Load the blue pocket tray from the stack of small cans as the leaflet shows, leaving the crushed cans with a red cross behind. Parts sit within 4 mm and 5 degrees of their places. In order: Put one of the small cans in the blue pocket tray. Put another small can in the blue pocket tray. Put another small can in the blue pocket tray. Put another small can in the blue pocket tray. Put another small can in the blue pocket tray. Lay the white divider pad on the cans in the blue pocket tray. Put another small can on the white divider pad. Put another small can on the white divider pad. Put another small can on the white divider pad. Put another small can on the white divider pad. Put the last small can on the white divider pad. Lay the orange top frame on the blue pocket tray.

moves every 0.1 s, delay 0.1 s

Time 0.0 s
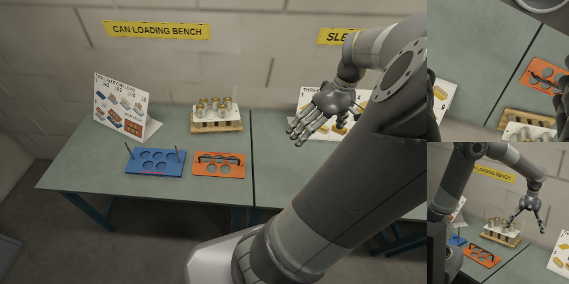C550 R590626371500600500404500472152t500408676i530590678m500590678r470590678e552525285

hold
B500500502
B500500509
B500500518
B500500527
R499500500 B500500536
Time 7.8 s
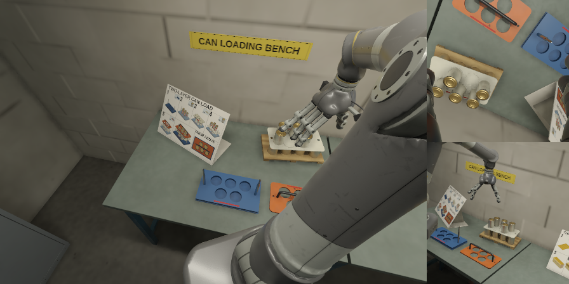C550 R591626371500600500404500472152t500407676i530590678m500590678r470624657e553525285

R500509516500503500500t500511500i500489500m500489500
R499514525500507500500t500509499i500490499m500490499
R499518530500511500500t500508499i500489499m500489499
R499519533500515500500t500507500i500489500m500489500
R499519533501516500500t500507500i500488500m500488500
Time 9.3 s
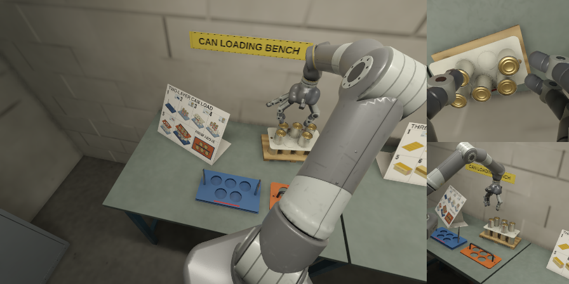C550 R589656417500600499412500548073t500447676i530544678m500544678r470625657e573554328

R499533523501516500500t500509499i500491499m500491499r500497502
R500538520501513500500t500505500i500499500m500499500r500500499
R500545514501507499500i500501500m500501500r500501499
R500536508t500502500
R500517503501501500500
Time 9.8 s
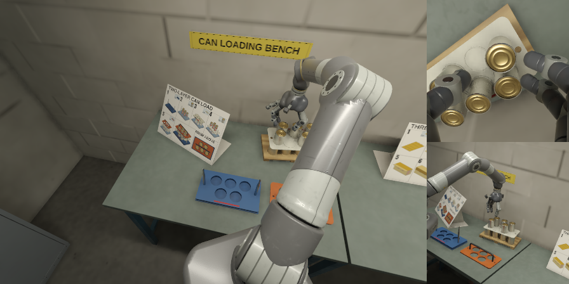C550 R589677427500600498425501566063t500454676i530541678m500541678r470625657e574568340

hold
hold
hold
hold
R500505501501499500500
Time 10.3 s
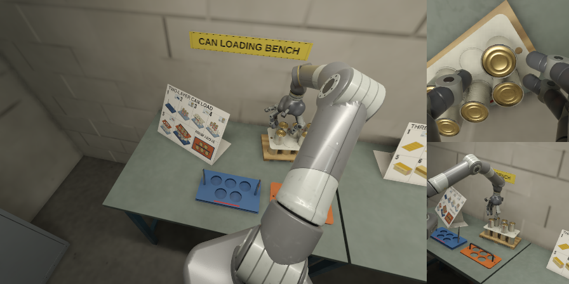C550 R589679428500600499425500566064t500455676i530542678m500542678r470625657e574568340

R500512501
R500520501
R500523501t500503500i500497500m500497500
R500520500t500506499i500495499m500495499r500497502
R500513500t500503500i500497500m500497500r500499500
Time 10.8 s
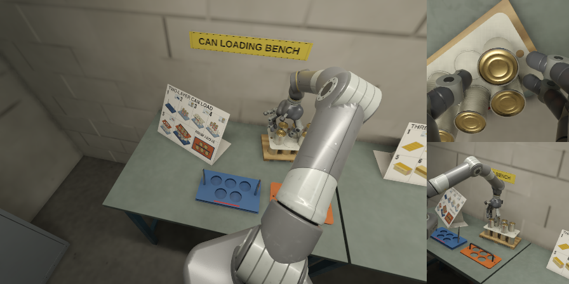C550 R589688429500600500425500566062t500456676i530541678m500541678r470625657e575573342

R500507499t500510500i500490500m500490500
Rt500504500i500497500m500497500r500501500
Rt500513497i500490498m500490498r500498502
Rt500505500i500496500m500500501r500501500
R500500500t500499501m500501501
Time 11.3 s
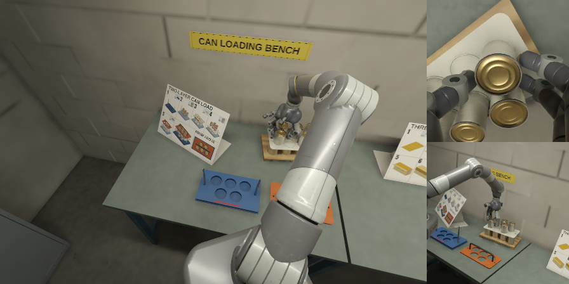C550 R589691429500600500425500566046t500465675i530533677m500534677r470623658e576574343

Rt500505500i500496500m500495500r500499501
R500499500t500515496i500489498m500486497r500495504
R500493500t500525492i500482495m500480495r500491507
R499486498r500492507
R493479491500501500500t500525491i500481494m500480494r500494504
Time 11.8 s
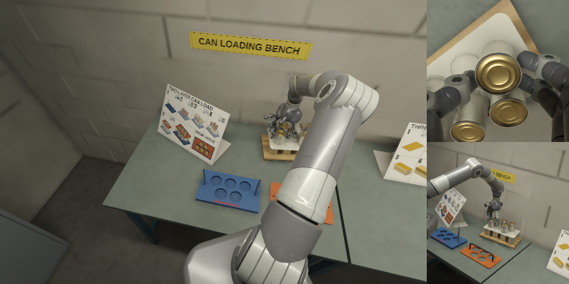C550 R589689428500600500425500566043t500466675i530531678m500533678r470614666e575572342

R485476481500503500500t500524492r500497502
R478483472500508500500r500496503
R472494465500513500500t500523493m500481495r500493504e491470480
R471501465499516500500i500482495r500495503
R473502467499518500500
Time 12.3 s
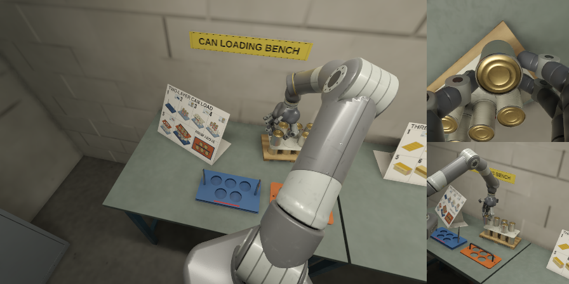C550 R578682415500600501435499576043t500467675i530531678m500533678r470606671e570556332

R474503467500518501500r500496502
R474502466500518501500
R474502467499518500500
R474502468499518500500t500522493r500496502
R473503467499518501500
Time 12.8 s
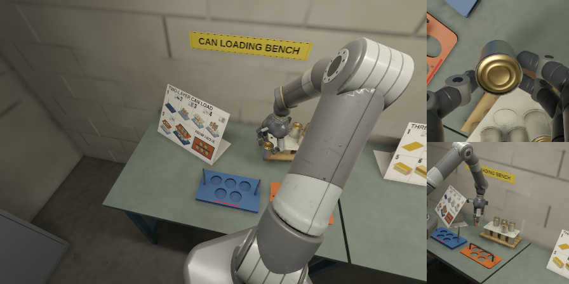C550 R564683397501600501465499594043t500467675i530531678m500533678r470601674e560544325

R474502467499517501500
R474502467500517500500r500497501
R474503467500518500500
R474503467499518501500
R475502467499518501500r500497501
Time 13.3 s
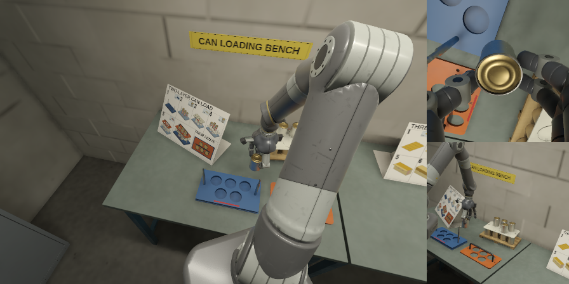C550 R550685379501600501499499600043t500467675i530531678m500533678r470597676e550536318

R474502467499517500500
R473503467499517500500
R471506465500516500500
R473511465500514500500
R480521474499508501500
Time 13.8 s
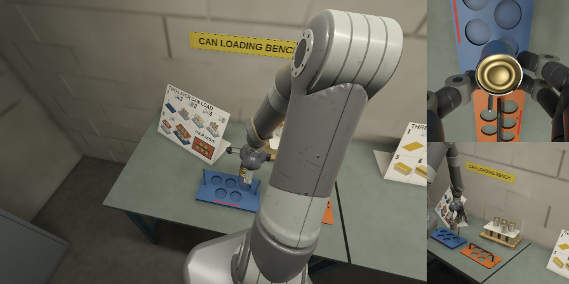C550 R535688360501600501531499595043t500467675i530531678m500533678r470594676e538532313

R489528487499503501500
R496526495
R499518499
R500508499
hold
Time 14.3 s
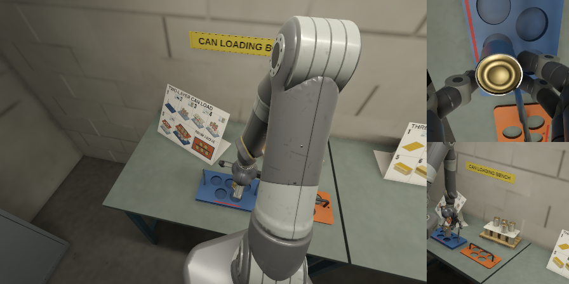C550 R530700355500600500536500593043t500467675i530531678m500533678r470594676e536537323

hold
hold
R499507500501500500500
R499514500
R500520500501500500500
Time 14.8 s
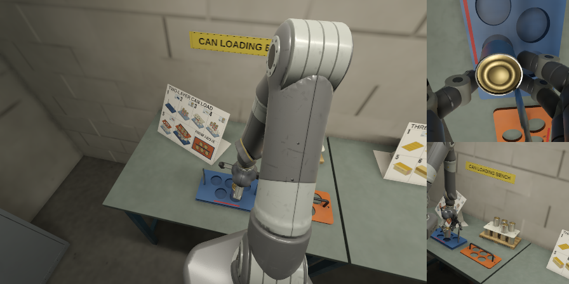C550 R530703355500600501536499593043t500467675i530531678m500533678r470594676e535539326

R500521500
R500518499501500500500
R500514500t500517495i500486496m500486496
R500508500t500506499i500495499m500495499
R500503500t500499500i500501500m500501500
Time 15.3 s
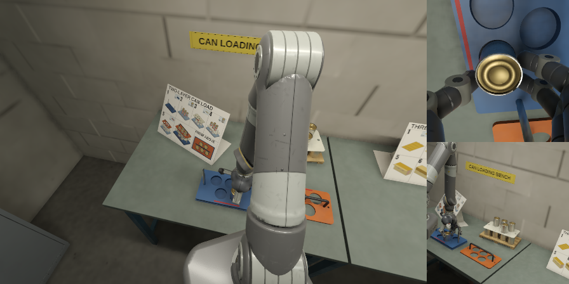C550 R530712355500600502536499593044t500466675i530531678m500533678r470594676e532546334

R500500500t500498500i500502500m500502500
Rt500497500i500503500m500503500
Rt500496500i500504500m500504500
Rt500491500i500509500m500508500r500514492
Rm500506500r500520489
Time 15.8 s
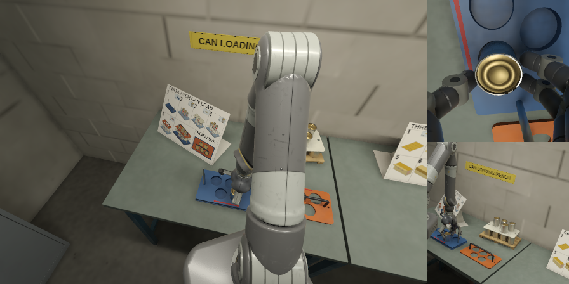C550 R530712355500600502536498593054t500461675i530537678m500538678r470596675e532546335

Rr500522487
Rr500514490
R500498500r500512491
R500492500
R500483500r500506495
